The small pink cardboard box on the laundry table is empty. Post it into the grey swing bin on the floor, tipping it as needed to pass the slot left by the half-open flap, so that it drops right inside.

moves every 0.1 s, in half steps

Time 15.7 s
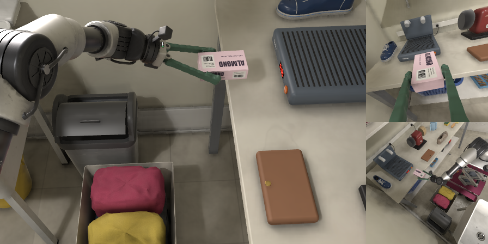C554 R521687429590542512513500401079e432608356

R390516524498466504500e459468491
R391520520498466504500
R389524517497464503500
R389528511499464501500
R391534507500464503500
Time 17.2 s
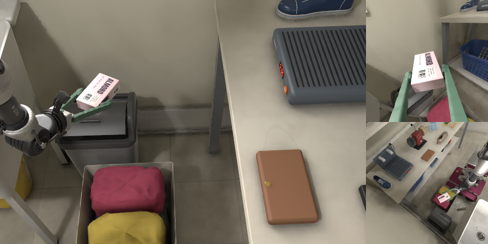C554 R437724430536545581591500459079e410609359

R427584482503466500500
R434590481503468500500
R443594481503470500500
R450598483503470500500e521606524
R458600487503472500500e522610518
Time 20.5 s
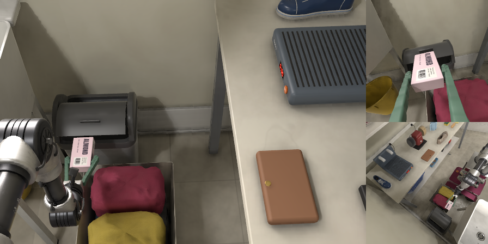C554 R415796424495541591600500505079e412682368

R499528501e514532501
R499530499e514534501
R499528499e514532501
R499514501
hold
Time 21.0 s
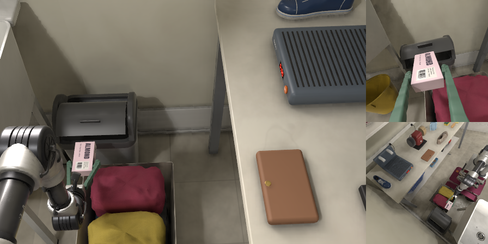C554 R415802424495541591600500505079e412690368

hold
R499502499
hold
hold
R499506499
R500518500
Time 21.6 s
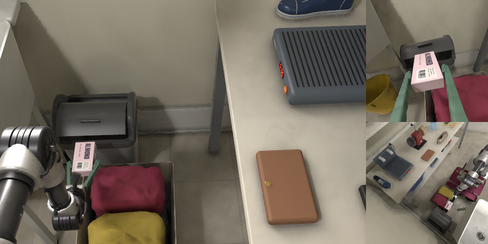C554 R415803424495541591600500505079e412690368

R501536504501500499500
R502554509
R502564511503502500500
R502562520
R500548530
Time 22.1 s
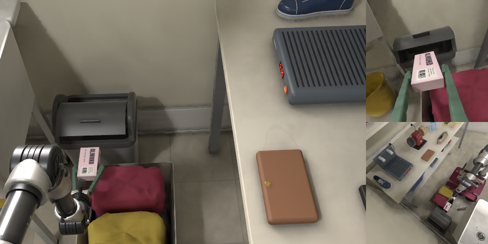C554 R416818428496539592600500504079e414705365

R499528538
R498512542
R498504545
R496500547e504508499
R496498547e501506499
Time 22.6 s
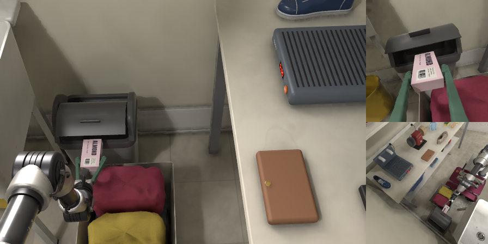C554 R416821439496539592600500504079e413710364

R496498547
R498498548
R496500547
R495498548
R497498551
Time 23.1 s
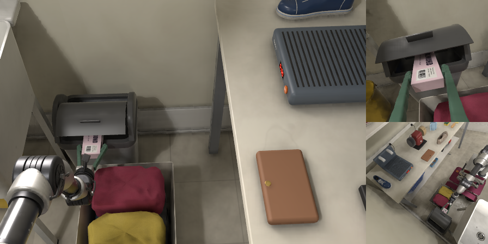C554 R415821454496539592600500505079e413714363

R497498551
R498498548
R496498547
R497498538
R499498525
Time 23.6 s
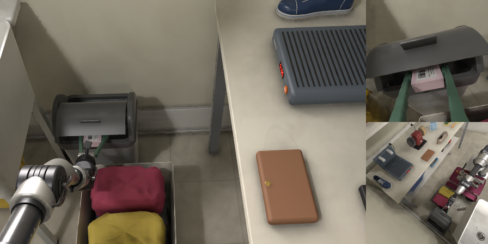C554 R414821466496539592600500505079e413721360

R498498513
R498498504
hold
hold
R499500499500500500517
hold
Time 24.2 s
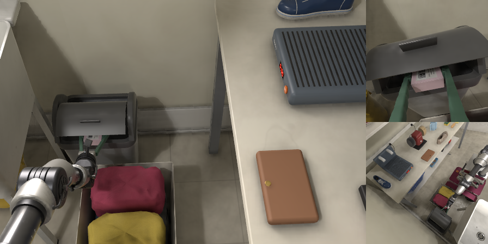C554 R415821467496539592600500504084e413722360

hold
hold
R499498499
R499496493
R500494482
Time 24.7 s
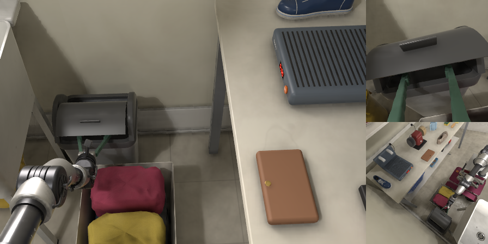C554 R415821466496539592600500504096e413721360

R499492463
R500486446
R501478432
R501472424e505444517
R503466422
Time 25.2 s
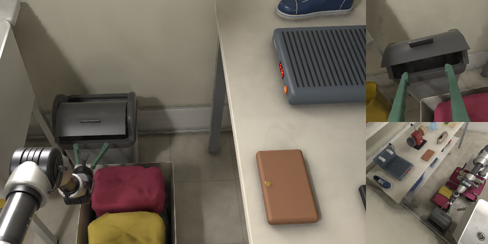C554 R415815449496540592600500505096e413707365

R501460426
R502462439
R501466453
R499476469
R500484482
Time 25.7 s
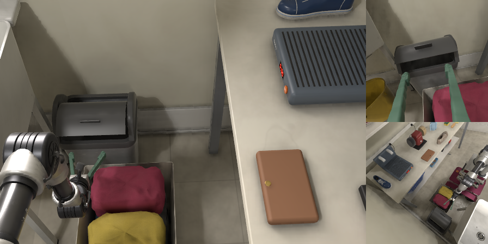C554 R416807435496540592600500504096e413695367

R499494493
hold
hold
hold
hold
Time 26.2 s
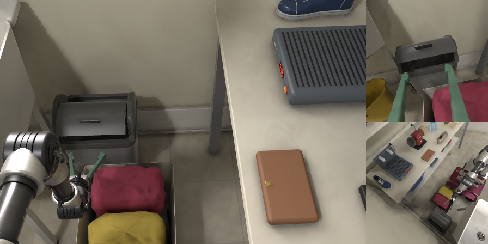C554 R416806435496539592600500504096e413694367

hold
hold
hold
hold
hold
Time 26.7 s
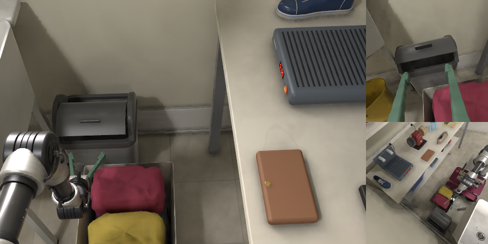C554 R416806435496539592600500504096e413694367

done
